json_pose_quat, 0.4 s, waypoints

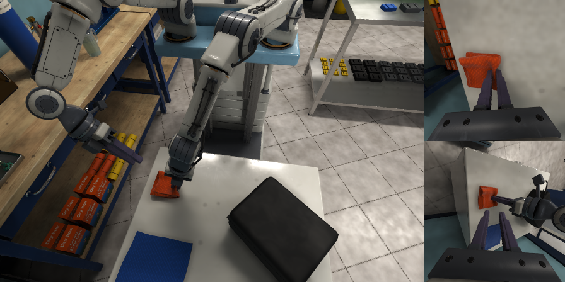R 810 -191 1018, 0 53 -85, 0 85 53, 22. L 808 -93 870, 2 -26 -97, -4 97 -26, 9. Camera 1072 99 1533, -57 -13 -81, -18 98 -3
{"right": {"position": [0.810, -0.191, 1.018], "rotation": [0.001, 0.002, 0.962, 0.275], "gripper": 0.022}, "left": {"position": [0.808, -0.093, 0.870], "rotation": [0.008, -0.019, 0.991, -0.130], "gripper": 0.009}}

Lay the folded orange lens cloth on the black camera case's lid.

{"left": {"position": [0.822, -0.059, 1.003], "rotation": [0.022, -0.086, 0.985, -0.145], "gripper": 0.006}}
